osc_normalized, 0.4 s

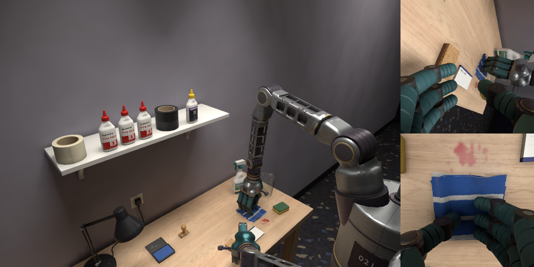R -61 -737 911, 0 0 -100, 100 -1 0, 25, tips 0 -28 232, 37 25 234, 0 25 235, -37 25 235. L 296 -518 1037, -57 -59 -57, -41 -40 82, 41, tips 0 36 232, 37 -34 235, 0 -33 235, -37 -34 235. Camera 1111 103 2103, -60 -68 -42, -75 66 -1

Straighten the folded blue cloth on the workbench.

[0.003, 0.193, -0.001, 0.000, 0.000, 0.001, 0.74, 0.000, 0.000, 0.000, 0.000, 0.000, 0.000, 0.000, 0.000, 0.000, 0.000, 0.000, 0.000, 0.001, 0.001, 0.000, 0.000, 0.000, 0.001, 0.59, 0.000, 0.000, 0.000, 0.000, 0.000, 0.000, 0.000, 0.000, 0.000, 0.000, 0.000, 0.000]
